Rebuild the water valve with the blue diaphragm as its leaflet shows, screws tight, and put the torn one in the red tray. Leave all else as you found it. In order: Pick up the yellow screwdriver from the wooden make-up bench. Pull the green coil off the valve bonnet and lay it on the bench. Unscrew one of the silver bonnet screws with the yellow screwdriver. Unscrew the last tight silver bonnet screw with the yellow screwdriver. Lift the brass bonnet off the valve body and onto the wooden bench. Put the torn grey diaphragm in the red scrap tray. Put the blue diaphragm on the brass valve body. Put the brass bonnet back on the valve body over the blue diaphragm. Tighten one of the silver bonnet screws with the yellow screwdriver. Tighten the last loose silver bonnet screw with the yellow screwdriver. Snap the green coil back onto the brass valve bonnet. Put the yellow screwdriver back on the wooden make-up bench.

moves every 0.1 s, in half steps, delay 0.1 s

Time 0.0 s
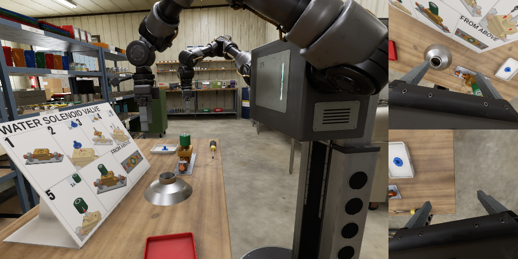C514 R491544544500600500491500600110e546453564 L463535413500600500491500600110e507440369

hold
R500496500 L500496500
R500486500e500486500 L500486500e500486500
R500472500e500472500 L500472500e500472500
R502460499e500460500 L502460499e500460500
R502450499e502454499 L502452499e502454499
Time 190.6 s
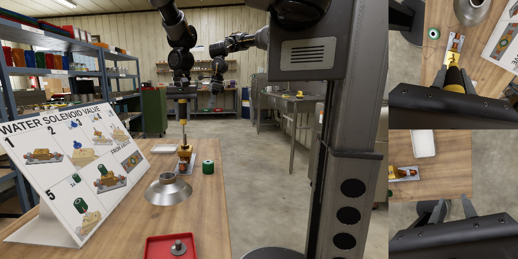C514 R523536521476597498494500600038e564448573 L490537444499600501400499506031e474428399

L499506498500494500500
L499504498500484500500
L499498498500486500500
L501492497
L502482499
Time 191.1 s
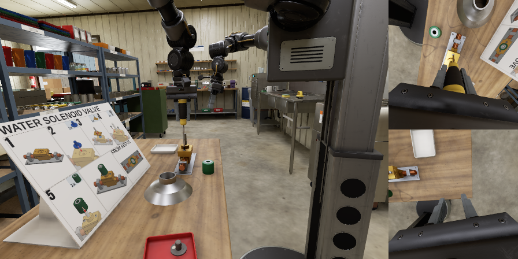C514 R522536521476597498494500600038e564448573 L490536444499600501400499499031e474428398

L502478499
L502484499e506484500
L500494500e505490502
hold
hold
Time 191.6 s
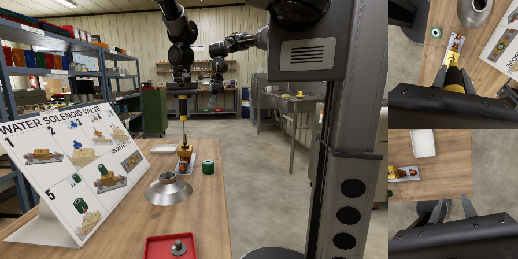C514 R522536521476597498494500600038e564448573 L491533444499600501400499499031e475425398

L506498504500456500500
L513496510500414500500
L521496515500398500500
L526496522500396500500e504512522
L526496533500396500500e511510532
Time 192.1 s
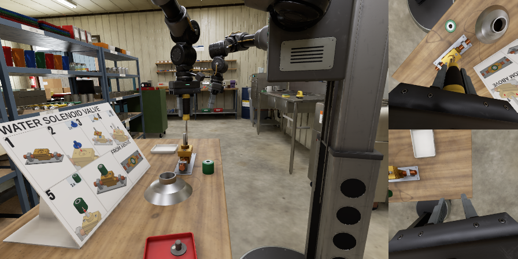C514 R522536521476597499494500600038e564447573 L494532446499600500418500443031e475427399

L517496543500396500500e512514536
L498500539500398500500
L484502534500396500500
L477504524500394500500
L479502517501396502500
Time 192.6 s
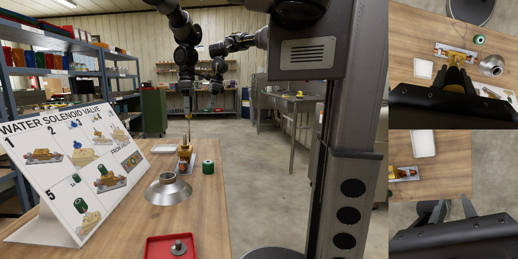C514 R522536521476597498494500600038e563447573 L494532456500600499501499400031e476432406

L485500510501398502500e496520501
L490500508500402500500e496518500
L495498504500440500500e498510501
L498498501498478501500
hold
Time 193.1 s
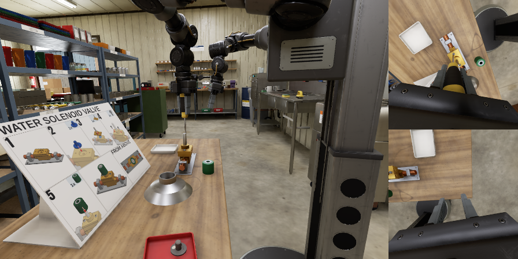C514 R522536521476597498494500600038e563447573 L491532459500600499569499428031e475438406

L500500500500500500500
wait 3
L502508499
L504514499500498500500
L504518499
L502518499
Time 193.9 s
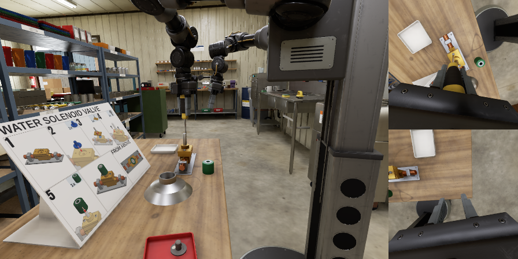C514 R522536521476597498494500600038e564447573 L491534459500600498570499428031e475439407

L500512500500508500500
L500508500500522500500
L501508502500556500500
L501508502500590500500
L501508502500608500500e509478507
